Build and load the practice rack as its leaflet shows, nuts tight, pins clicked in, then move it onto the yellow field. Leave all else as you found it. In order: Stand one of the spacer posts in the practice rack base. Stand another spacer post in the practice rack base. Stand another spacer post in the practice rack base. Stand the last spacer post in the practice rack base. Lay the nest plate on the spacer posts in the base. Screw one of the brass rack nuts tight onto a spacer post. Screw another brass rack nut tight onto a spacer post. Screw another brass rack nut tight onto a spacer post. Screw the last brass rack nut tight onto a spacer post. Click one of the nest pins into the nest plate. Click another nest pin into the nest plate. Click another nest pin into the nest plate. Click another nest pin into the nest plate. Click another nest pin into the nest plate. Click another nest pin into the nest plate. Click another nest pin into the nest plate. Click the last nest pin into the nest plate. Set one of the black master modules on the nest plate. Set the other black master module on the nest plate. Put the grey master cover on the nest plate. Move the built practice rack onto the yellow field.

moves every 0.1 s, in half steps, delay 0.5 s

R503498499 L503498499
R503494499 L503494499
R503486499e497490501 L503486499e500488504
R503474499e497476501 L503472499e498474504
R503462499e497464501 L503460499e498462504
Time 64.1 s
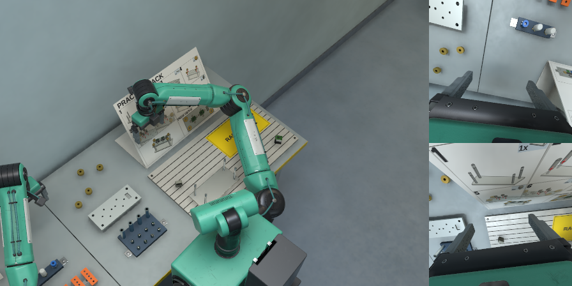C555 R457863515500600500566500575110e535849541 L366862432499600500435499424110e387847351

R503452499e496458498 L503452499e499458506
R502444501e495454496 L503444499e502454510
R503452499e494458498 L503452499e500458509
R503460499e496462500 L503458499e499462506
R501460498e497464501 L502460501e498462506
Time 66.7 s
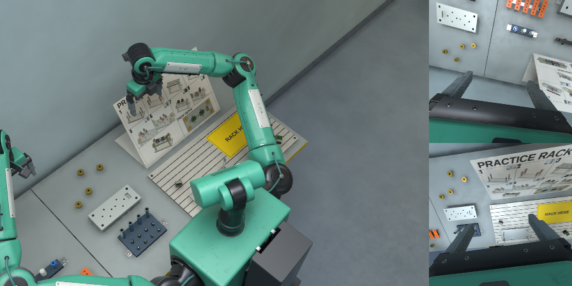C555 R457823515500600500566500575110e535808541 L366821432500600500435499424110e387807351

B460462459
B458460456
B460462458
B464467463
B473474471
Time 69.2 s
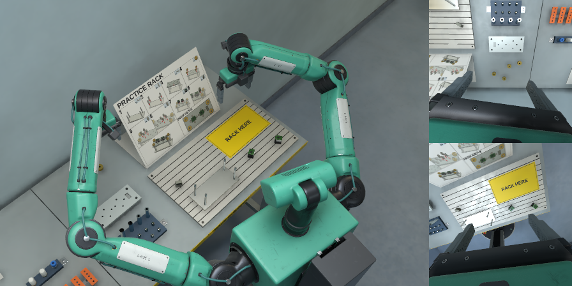C555 R532823528500600500581500558110e614808535 L425821469499600500419499441110e426807384

hold
hold
hold
hold
L501500501500500503500
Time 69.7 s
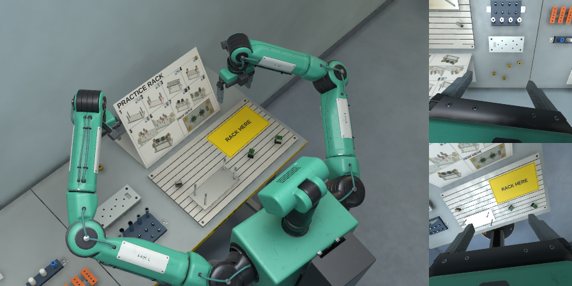C555 R532823528500600500581500558110e614808535 L425821469500600500419499441110e426807384

L500502503502498504500
L499506507502496507500
L496510510502494513500
L495514514504494517500
L494516519505494521500
L491518522507492525500
L490518526510492528500
L490518529513494531500
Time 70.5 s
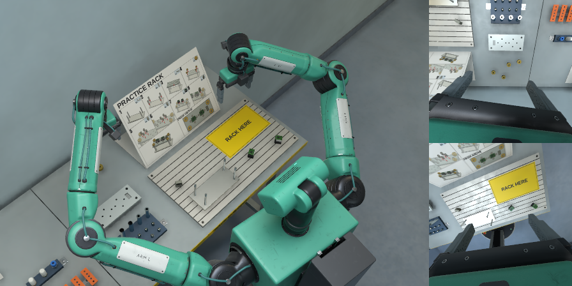C555 R532823528500600500581500558110e614808535 L424822470496600501420497440110e426807385

L490518532514496532500
L492516536517496535500
L495514541520500537500
L501510547523504540500e503496508
L509508549527508541500
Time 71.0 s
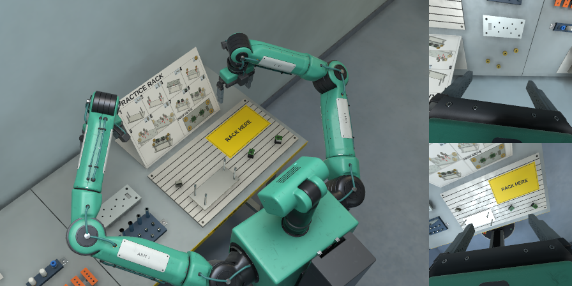C555 R532823528500600500581500558110e614808535 L421827475476597505426485434110e426807386

L519502553532514540500
L529498554534522537500e499506501
L544496556540530534500e497502492
L555490550545538525500e492508476
L553482534543544509500e488514457
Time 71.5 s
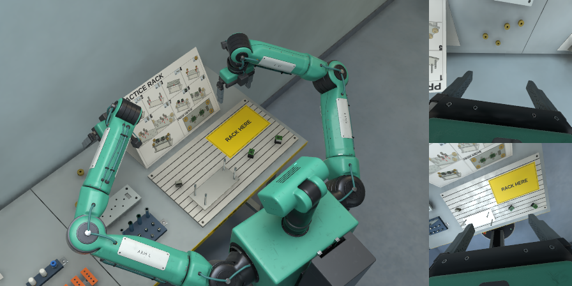C555 R532823528500600500581500558110e614808535 L419832487445581520434473430110e426808387

L535474513538542497500e486518436
L514464491535538486500e485520416
L495450473534534477500e487526401
L480434457537532471500e491536391
L472418445540530471500e498538387
